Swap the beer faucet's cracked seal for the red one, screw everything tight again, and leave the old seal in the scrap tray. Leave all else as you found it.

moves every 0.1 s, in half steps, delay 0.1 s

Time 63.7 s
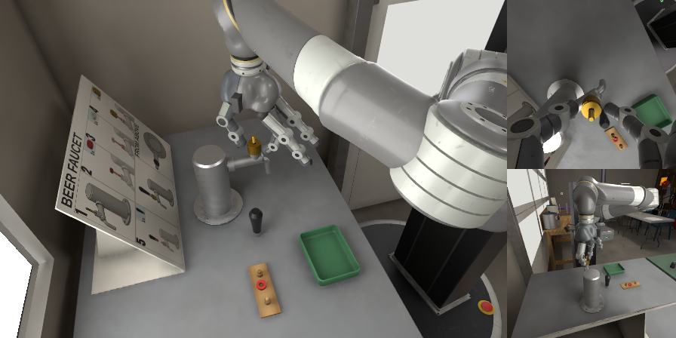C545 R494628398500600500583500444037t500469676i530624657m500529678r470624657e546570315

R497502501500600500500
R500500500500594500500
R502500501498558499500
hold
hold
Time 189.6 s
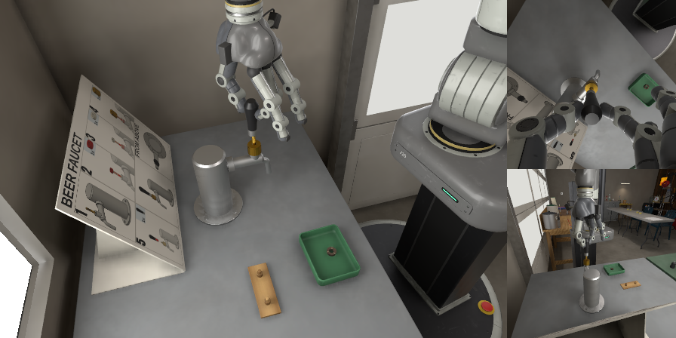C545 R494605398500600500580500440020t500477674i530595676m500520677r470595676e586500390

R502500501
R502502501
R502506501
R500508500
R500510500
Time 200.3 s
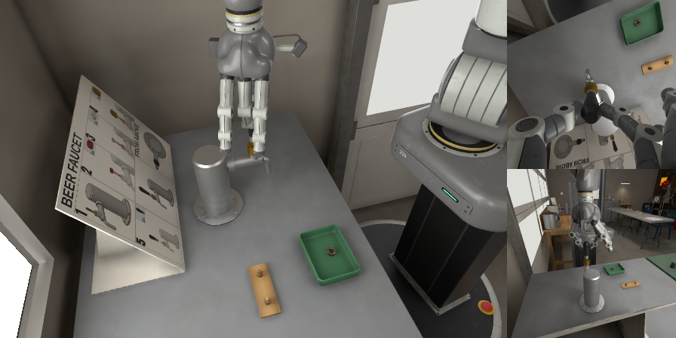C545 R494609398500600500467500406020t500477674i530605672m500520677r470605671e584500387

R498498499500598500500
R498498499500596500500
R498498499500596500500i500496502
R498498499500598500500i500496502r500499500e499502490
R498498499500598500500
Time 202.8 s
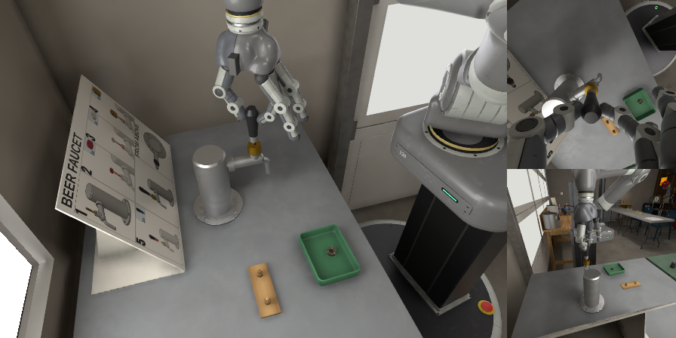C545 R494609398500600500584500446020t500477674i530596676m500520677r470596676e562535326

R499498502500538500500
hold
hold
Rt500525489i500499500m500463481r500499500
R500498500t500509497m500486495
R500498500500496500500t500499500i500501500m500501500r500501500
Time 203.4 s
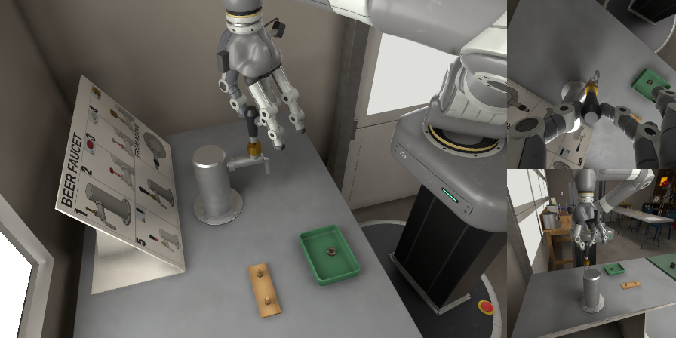C545 R494609398500600500573500432020t500477674i530595676m500520677r470595676e560539324

R500500500500490500500t500498500i500501500m500502500r500501500
R500500500500472500500t500497500m500502500
R500500500500450500500t500497500m500502500
R502500501500422500500t500497500
R502500501500402500500t500499500e544426555
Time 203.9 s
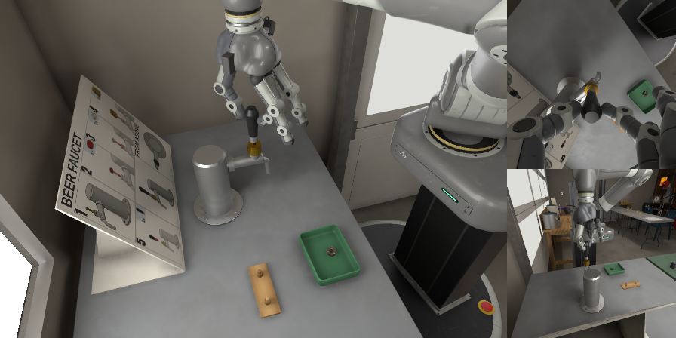C545 R494609398501600500590499456028t500473675i530596676m500524677r470596676e562534327

R500498500499396502500t500499500i500513493m500503500r500513493
R499498502499394502500t500498501i500517490m500503501r500519489
R500500500502394501500i500516490m500503501r500522486
R500500500502394501500t500498501i500514490r500516489e540442585
R500498500500394500500t500498500i500513490m500502500r500510492
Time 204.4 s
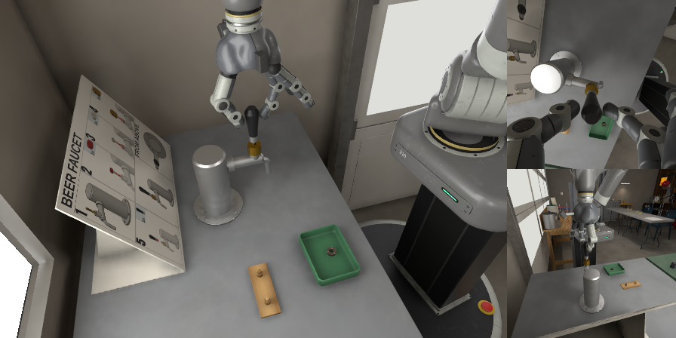C545 R494609398500600500579500562034t500470676i530614665m500528678r470619662e575512350

R499498502500394500500i500510492r500505495
R499500502500396500500t500499500m500501500r500503497
R500500500500396500500
R500498500499394502500i500501499
R500498500499394502500
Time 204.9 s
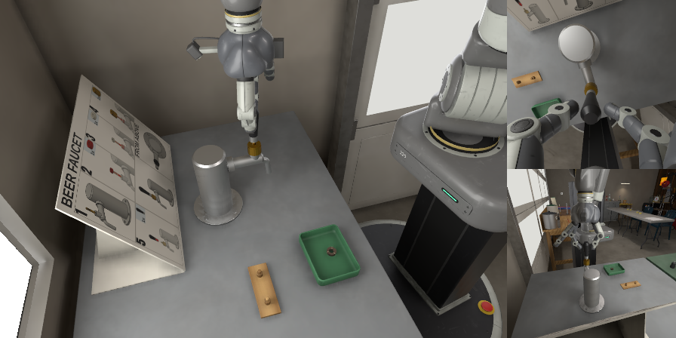C545 R494609398500600500488500599037t500469676i530624658m500529678r470624657e582502375

R500500500500396500500
R498500499500396500500
R498500499500396500500
R500500500500398500500
R501500498500400500500
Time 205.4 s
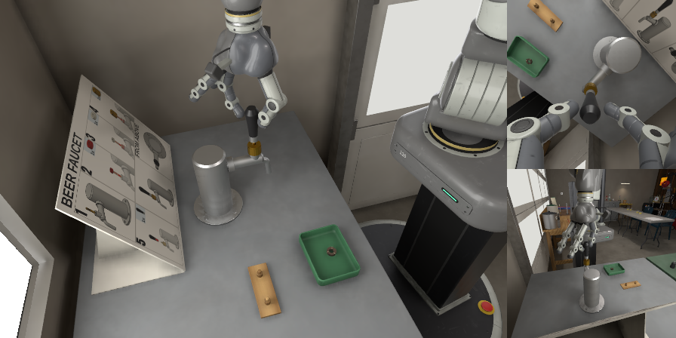C545 R494609398500600500410500543037t500469676i530624657m500529678r470624657e583501384

R501500498500400500500
R500500500502400501500
R500500500502402501500
R500498500500404500500
R500500500501404498500
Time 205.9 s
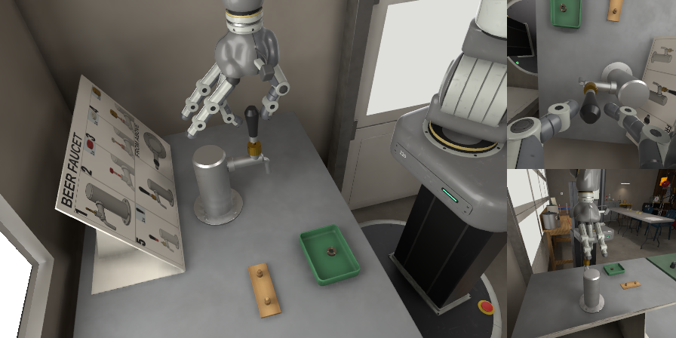C545 R494609398499600500408500460037t500469676i530624657m500529678r470624657e584500387

R500500500501404498500
R500500500500404500500
R502500501500404500500
R502500501500404500500
R500500500500404500500
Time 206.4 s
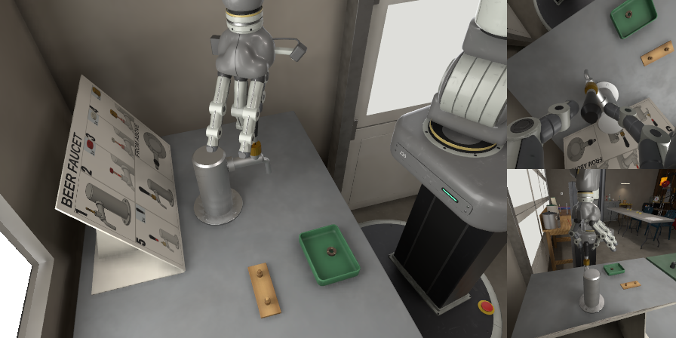C545 R494609398500600500477500403037t500469676i530624657m500529678r470624657e584500388

R500500500500404500500
R500500500500404500500
R500500500500404500500
R500500500502404501500
R500500500500430500500
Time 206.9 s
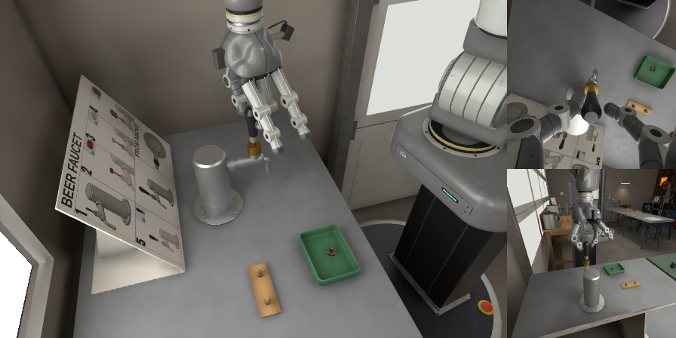C545 R494609398500600500571500430037t500469676i530624657m500529678r470624657e584500389

R500500500500470500500
R500500500
hold
Rt500501500m500499500
Rt500509500m500491500
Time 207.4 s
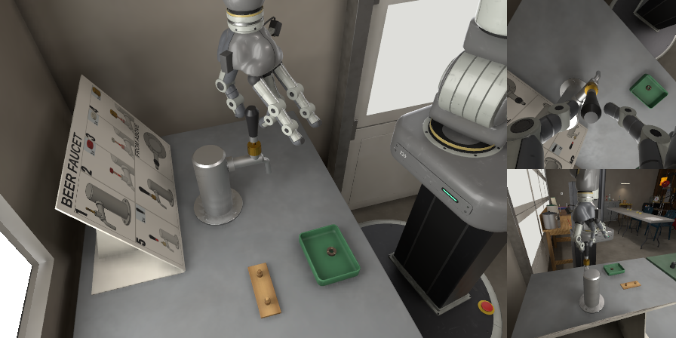C545 R494609398500600500580500440036t500469676i530624657m500529678r470624657e585500389

Rt500504499i500499501m500493498r500500501
Rt500516495i500495504m500477491r500495504
Rt500500501i500500499m500500501r500499500
R500498500500502500500t500512496i500498502m500483494r500499501
R500498500500504500500t500524490i500494505m500464483r500501500
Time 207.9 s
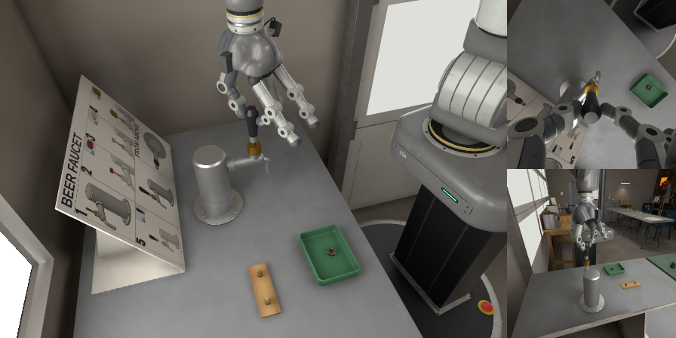C545 R494609398500600500579500439023t500475676i530623658m500522677r470619662e585500389

R500500500500516500500t500534483m500452471r500496503
R500498500500534500500i500492506r500492506
R500498500500558500500i500492506r500492506
R500498500500582500500i500492505m500453472r500492505e497500489
R500498500500594500500i500492505r500492505
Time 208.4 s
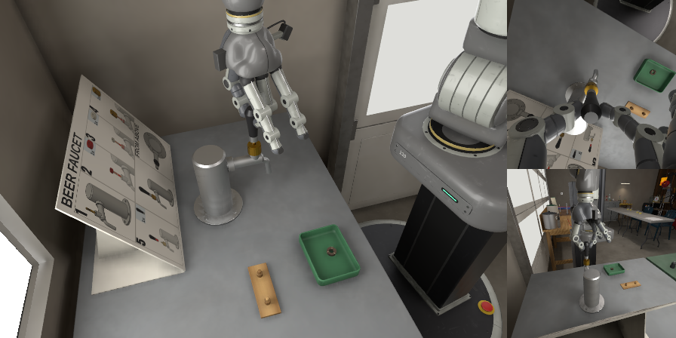C545 R494609398500600500554500416020t500477675i530612667m500520677r470612667e584500389

R500498500500600500500i500492505r500492505
R500498500500600500500i500492505r500492505
R500498500500598500500i500492504r500493504
R498498499500598500500
R498498499500596500500
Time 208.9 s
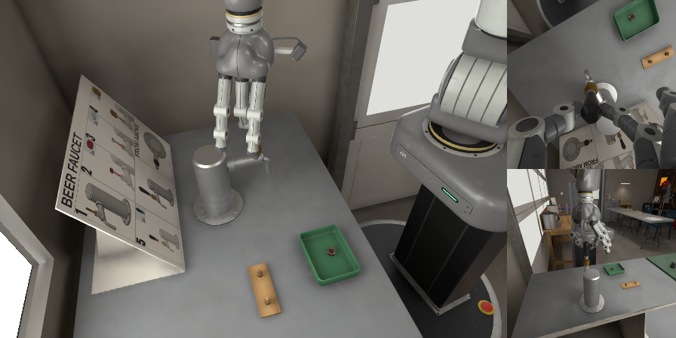C545 R494609398500600500464500407020t500477675i530599674m500520677r470600674e584500387

R500498500500596500500i500496502r500498501
R500498500500598500500
R498498499500598500500
R498498499500596500500
R498498499500596500500e500500488
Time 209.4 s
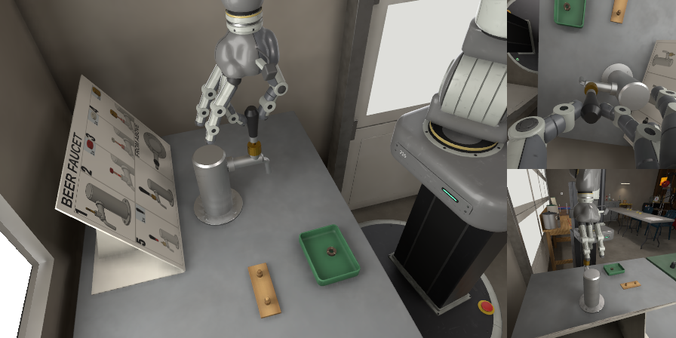C545 R494609398500600500402500482020t500476675i530595677m500520677r470598675e584500386

R498498499500598500500
R498498499500598500500
R498498499500598500500
R498498499500600500500e499502483
R498498499500602500500
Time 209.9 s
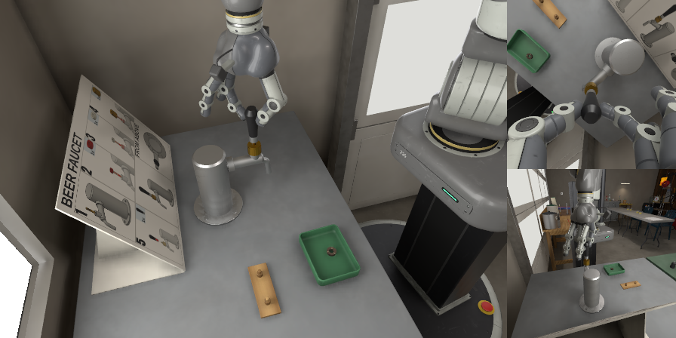C545 R494609398500600500421500562020t500476675i530595677m500520677r470598675e583500384

R498498499500604500500
R500498500499606502500e495506462
R500498500499606502500
R498498499500606500500
R499498502500608500500
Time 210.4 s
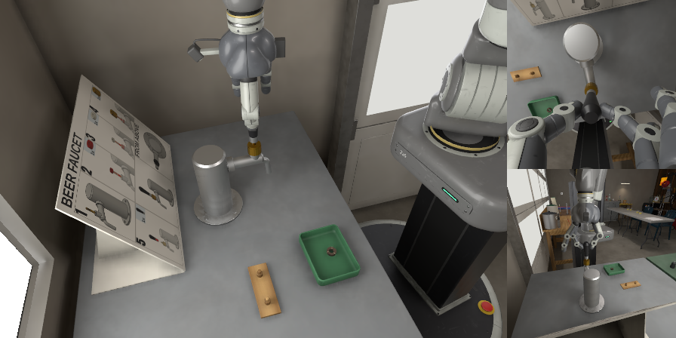C545 R494609398500600500520500598020t500477675i530595677m500520677r470598675e581503370

R500498500500608500500
R500498500500608500500
R499498502500608500500
R500498500500606500500e468552418
R500498500500606500500
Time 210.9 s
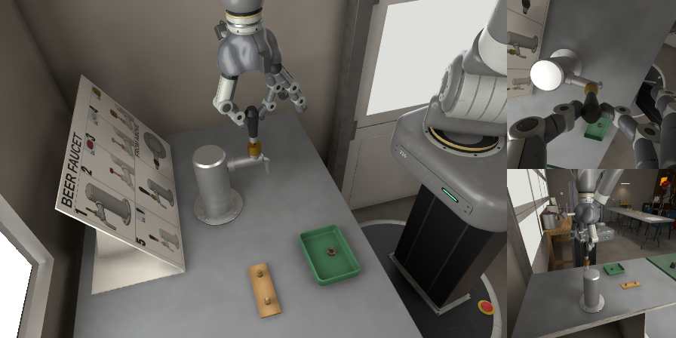C545 R494609398500600500591500542020t500477675i530595677m500520677r470598675e575512349

R500498500500606500500
R500498500500606500500
R500498500500608500500e457572439
R500498500500596500500
R500498500500556500500
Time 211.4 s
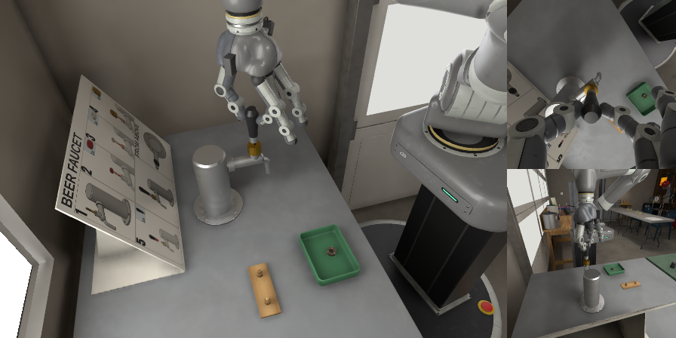C545 R494609398500600500578500438020t500477675i530595677m500520677r470598675e562534327

hold
hold
hold
hold
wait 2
R500496500
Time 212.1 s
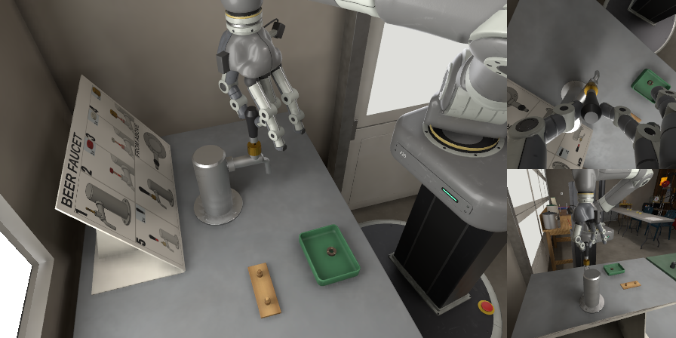C545 R494609398501600500574499432020t500477675i530595677m500520677r470598675e561536326

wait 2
Rt500524490m500465483
Rt500507498m500489497
R500496500500498500500t500499500m500501500
R500498500500492500500t500498500m500502500
R502498501502472501500t500497499m500502499
R502498501502448501500t500497499m500503499
R502500501500424500500t500497500
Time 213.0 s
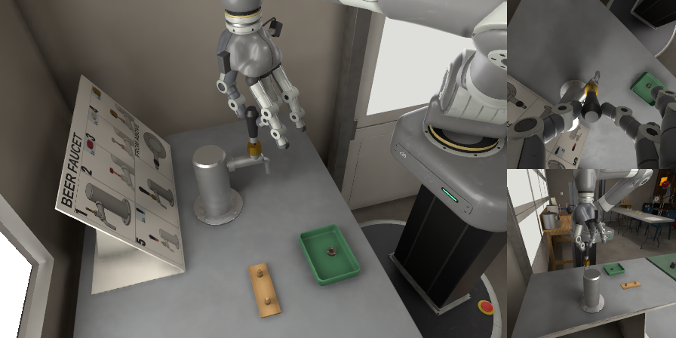C545 R494609398500600500583500445027t500473675i530595677m500524677r470598675e564531328

R499500502500404500500i500502499m500503500r500502499e542428562
R500500500500396500500i500516491m500503501r500514492
R500498500500394500500t500498501i500519489r500520487
R500498500500394500500i500519488m500502501r500518487
R500500500500394500500i500515489
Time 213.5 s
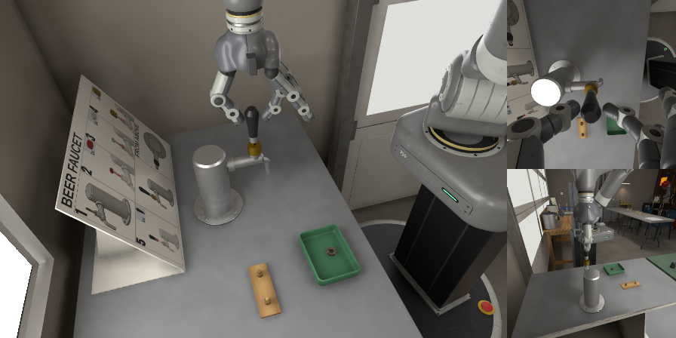C545 R494609398500600500597500525033t500471675i530607670m500527677r470610669e573516343

R500500500500394500500i500511491r500508493e534448595
R500500500499394502500t500499500i500507494m500501500r500506495
R499498502499396502500i500504497
R500500500500396500500
R498500499500394500500i500501499
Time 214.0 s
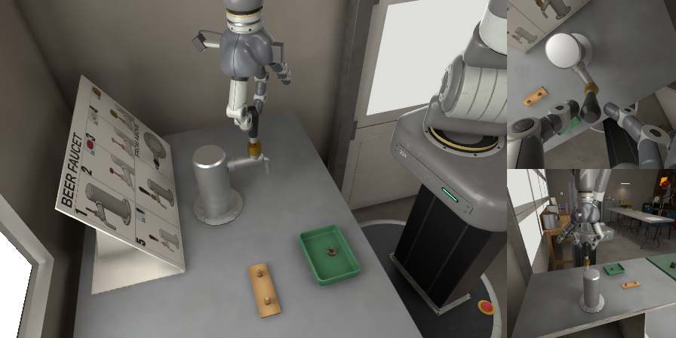C545 R494609398500600500519500598036t500469676i530624657m500529678r470624657e582502373

R498498499500394500500
R500498500500398500500
R500500500500400500500
R500500500500400500500
R500500500500400500500
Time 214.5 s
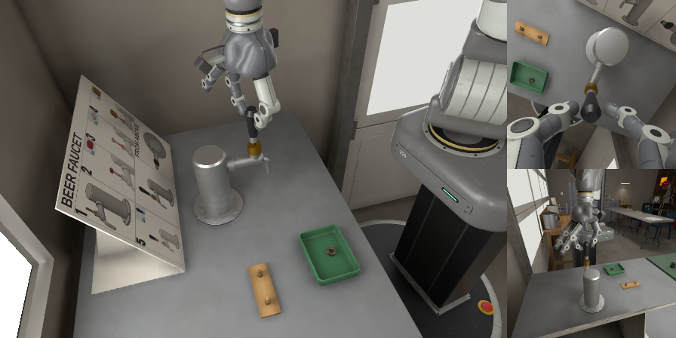C545 R494609398500600500428500569036t500469676i530624657m500529678r470624657e583500384

R501500498500400500500
R501500498500402500500
R500500500500404500500
R500500500500404500500
R500500500500404500500
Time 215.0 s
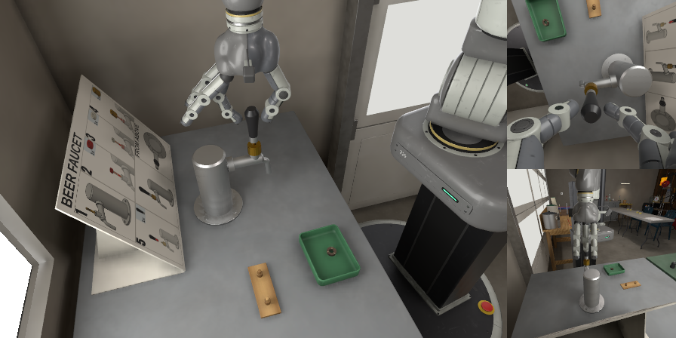C545 R494609398500600500400500491036t500469676i530625657m500529678r470624657e584500386

R500500500502404501500
R500500500502404501500
R500500500501404498500
R500500500501404498500
R500500500500404500500
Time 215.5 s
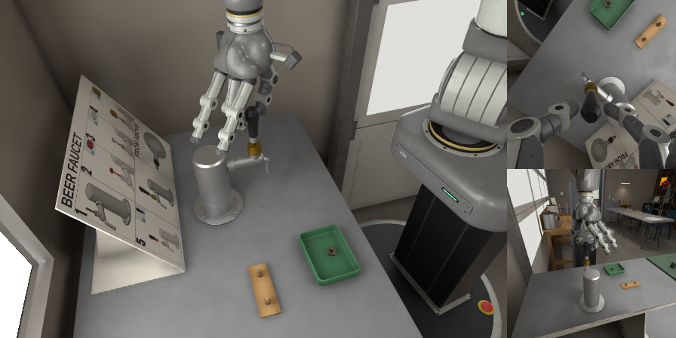C545 R494609398500600500456500410036t500469676i530625657m500529678r470624657e584500388

R502498501500404500500
R500500500500404500500
R500500500500404500500
R500500500500404500500
R500500500500404500500
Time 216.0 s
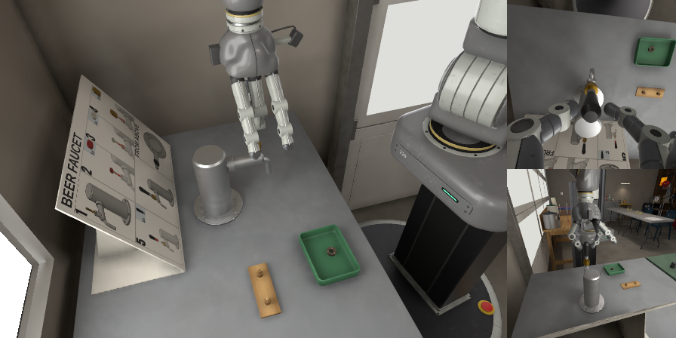C545 R494609398500600500546500411036t500469676i530625657m500529678r470624657e584500389

R500500500500422500500
R500500500500460500500
hold
hold
hold
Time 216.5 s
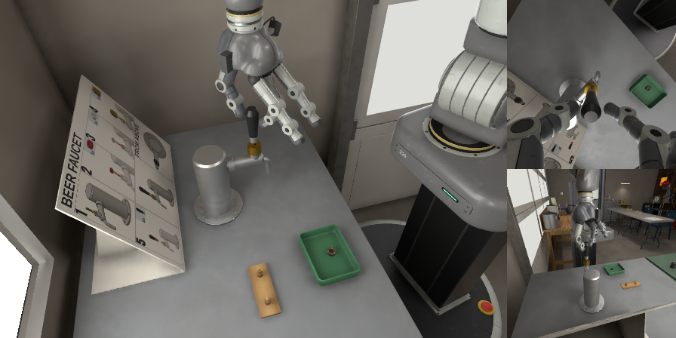C545 R494609398500600500580500440036t500469676i530625657m500529678r470624657e584500389

hold
hold
R500502500
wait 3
Rt500507500m500493500
Rt500503499i500500501m500496499
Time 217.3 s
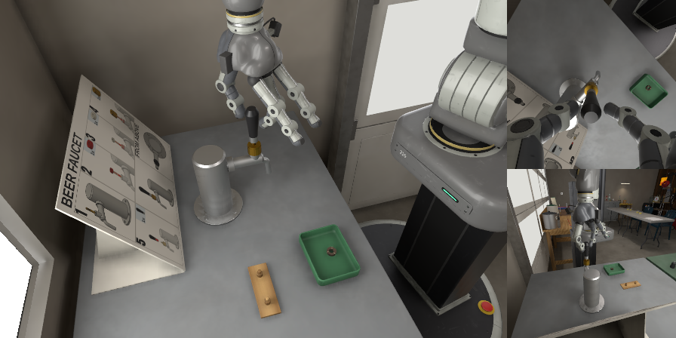C545 R494609398500600500580500440034t500470676i530625657m500528678r470624657e584500389

Rt500514496i500496504m500479493r500496504
R500500500500502500500t500504500i500500501m500496500r500501500
Rt500501500m500498500
R500498500500508500500t500514495i500498501m500479492r500498501
R500500500500524500500t500527488i500494505m500460479r500494505
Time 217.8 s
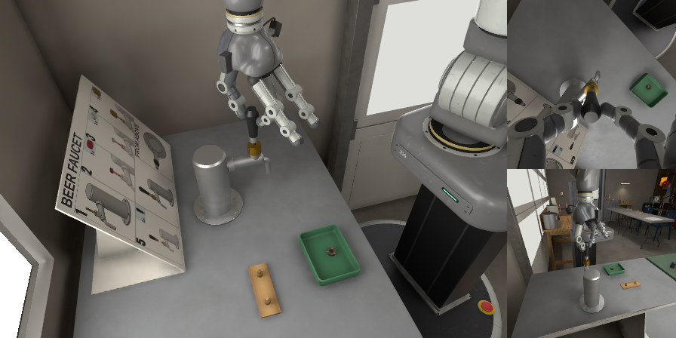C545 R494609398500600500578500437023t500475675i530622659m500521677r470623659e584500389

R500500500500542500500t500532484i500492507m500454472r500491507
R500498500500568500500i500493505m500455473r500493505
R500498500500588500500t500532484i500494504m500453472r500495503e501500491
R500498500500596500500t500532485i500495503r500499501
R500498500502598501500i500493505r500501499
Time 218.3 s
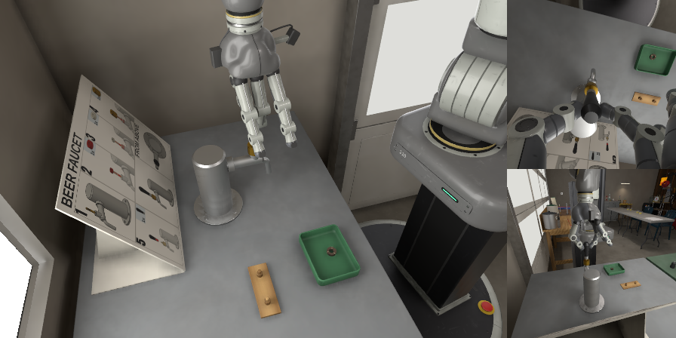C545 R494609398500600500522500402020t500476674i530610669m500520676r470606672e584500387

R500498500500600500500i500492505
R500498500500600500500i500495503
R500498500500598500500i500499500
R500498500500598500500i500499500
R500498500500598500500i500497501r500505497
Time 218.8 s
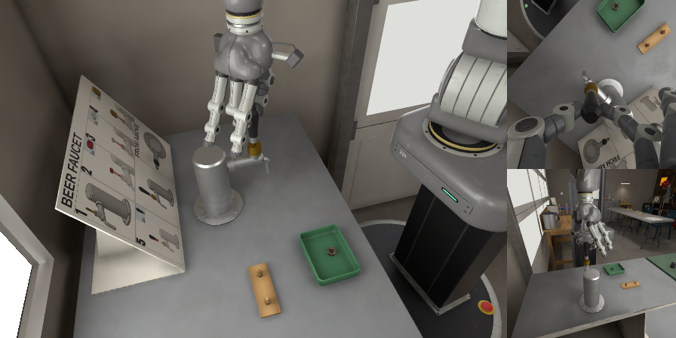C545 R494609398500600500433500425020t500476674i530604672m500520676r470603674e584500387

R498498499500598500500i500496502
R498498499500598500500i500495502e497502486
R500498500500598500500
R498498499500598500500i500496502
R500498500500598500500
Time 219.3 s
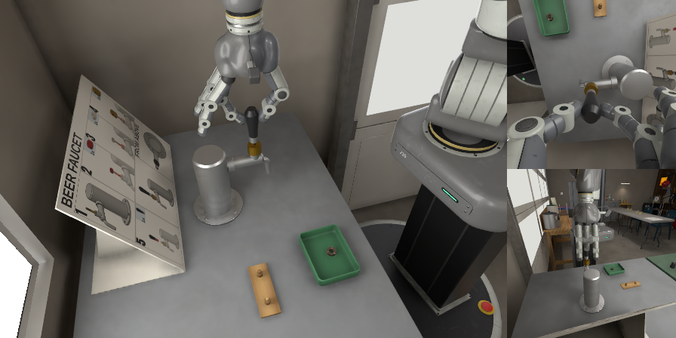C545 R494610398500600500401500510020t500476674i530597675m500520676r470608671e583500385

R500498500500598500500
R500498500500598500500e497502482
R498498499500598500500
R498498499500600500500
R500498500499602502500e496506467
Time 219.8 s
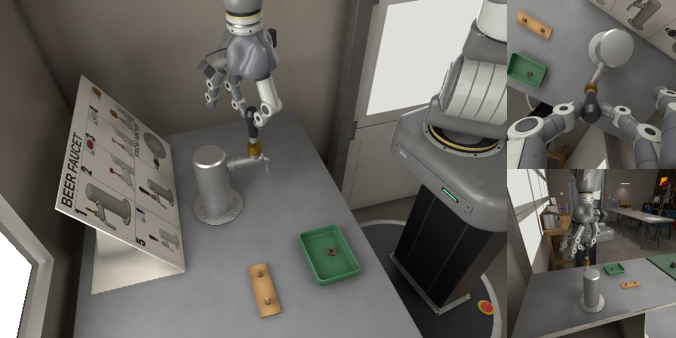C545 R494610398500600500450500587020t500476674i530596676m500520676r470608670e583501380

R498498499499604502500
R498498499500604500500
R499498502498602499500
R499498502500602500500
R500498500500604500500
